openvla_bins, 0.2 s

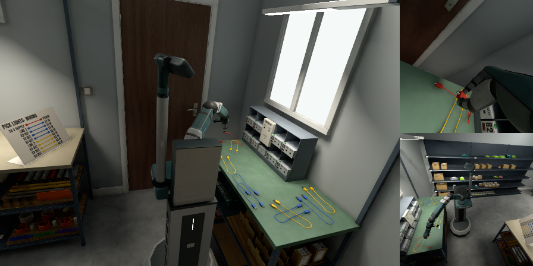R 226 -13 1952, 12 90 41, 18 -43 88, 3, tips 15 33 124, 16 59 126, 6 44 67. Base. Camera 918, 10 -91 -41

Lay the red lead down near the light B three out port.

142 90 110 142 149 154 0 128 128 128 128 128 128 128 128 127 128 128 128
